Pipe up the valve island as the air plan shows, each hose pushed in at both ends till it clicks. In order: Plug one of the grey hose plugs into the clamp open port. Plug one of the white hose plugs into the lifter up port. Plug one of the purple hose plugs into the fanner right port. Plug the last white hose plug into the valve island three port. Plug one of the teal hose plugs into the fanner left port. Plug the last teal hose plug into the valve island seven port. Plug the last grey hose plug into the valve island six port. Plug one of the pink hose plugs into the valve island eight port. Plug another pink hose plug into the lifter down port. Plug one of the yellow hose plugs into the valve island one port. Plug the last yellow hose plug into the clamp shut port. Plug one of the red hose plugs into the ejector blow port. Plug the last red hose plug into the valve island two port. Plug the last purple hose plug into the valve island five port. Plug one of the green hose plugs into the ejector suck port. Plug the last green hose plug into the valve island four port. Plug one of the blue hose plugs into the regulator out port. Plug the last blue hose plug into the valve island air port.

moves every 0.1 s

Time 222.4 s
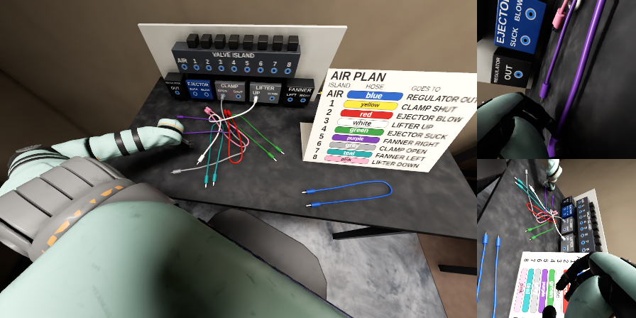C561 R601562270523594526428498569013t514522590i514558591m505536562e595488180 L425633357452587509500510401003t515472589i516452592m505462552e385576290 E530556

L497495499499500501500
L497495499499500501500
L497495499499500501500
L497496500499500501500
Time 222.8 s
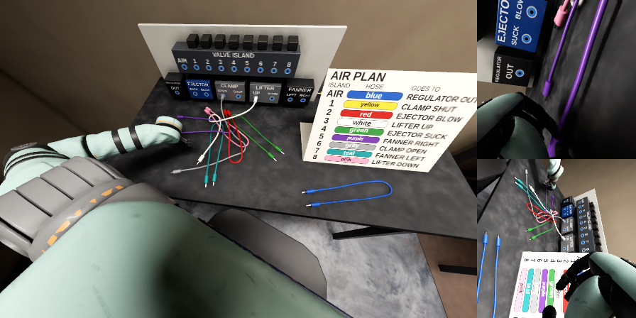C561 R601562270523594526428498569013t514522590i514558591m505536562e595488180 L424632357451587508500509400003t515473590i515452592m505462552e385574290 E530556

L497497500498500502500
L496497499
L496497499
L497497499
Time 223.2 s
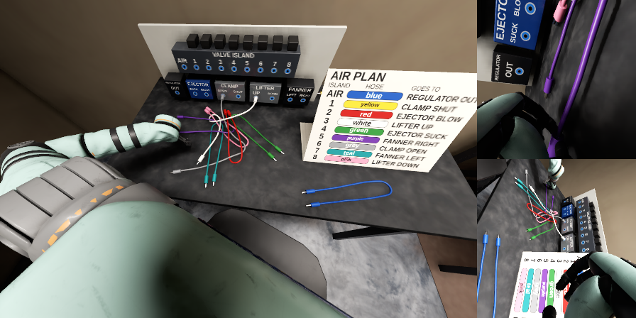C561 R601562270523594526428498569013t514522590i514558591m505536562e595488180 L422631357449586506499507400003t515473590i515452592m505462552e384573291 E530556

L498497499499500500500
hold
hold
hold
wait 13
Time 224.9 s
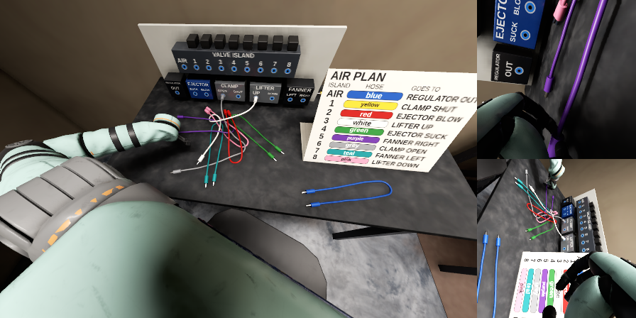C561 R601562270523594526428498569013t514522590i514558591m505536562e595488180 L422631357449586505499506400003t515473590i515452592m505462552e384572291 E530556

L500501499
L500504499
L500504499
L499503499
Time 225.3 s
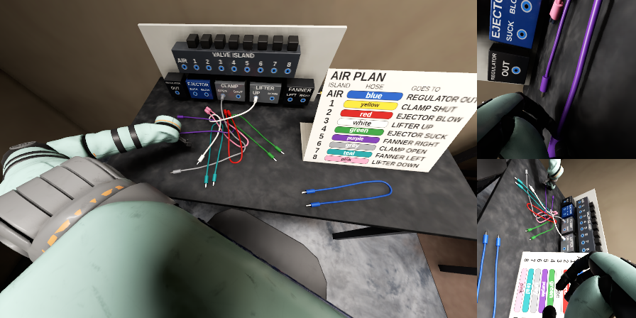C561 R601562270523594526428498569013t514522590i514558591m505536562e595488180 L422633357449586505500506400003t515473590i515452592m505462552e385573291 E530556

L499502499
L500501499
L500500499
L500501499t500493497i502508496m500501501
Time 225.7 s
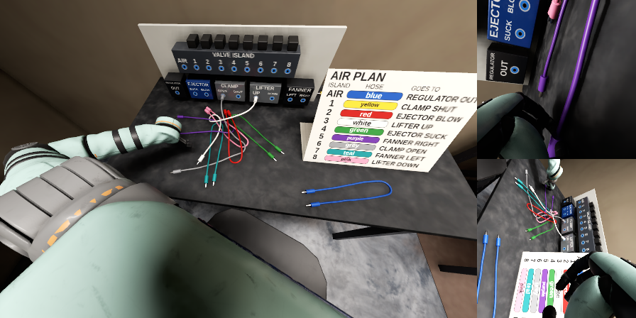C561 R601562270523594526428498569013t514522590i514558591m505536562e595488180 L422634357449586506499506400003t515473589i515452591m505462552e385574291 E530556

Lt500491496i502509495
Lt501489495i502510495
Lt501488494i501512494
Lt502486493i502513493
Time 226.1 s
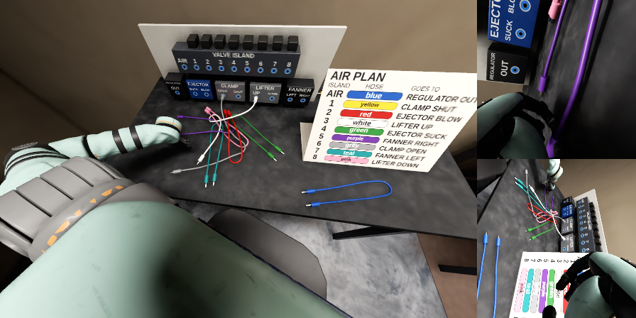C561 R601562270523594526428498569013t514522590i514558591m505536562e595488180 L422634357449586506500506400002t513472589i518452591m505462553e385574291 E530556

L500502498t502485492i500514492
hold
hold
Lt503486493i502514492
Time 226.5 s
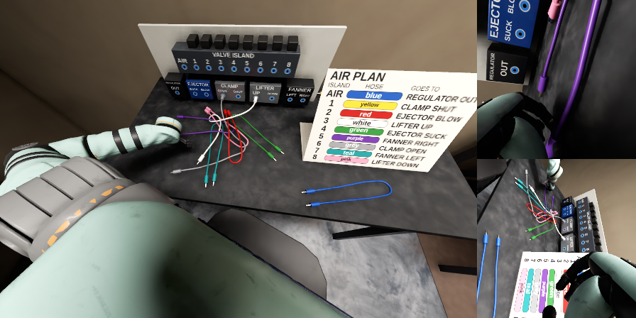C561 R601562270523594526428498569013t514522590i514558591m505536562e595488180 L422634357449586506500506400001t513471589i517452591m505462553e385574291 E530556

hold
hold
hold
hold
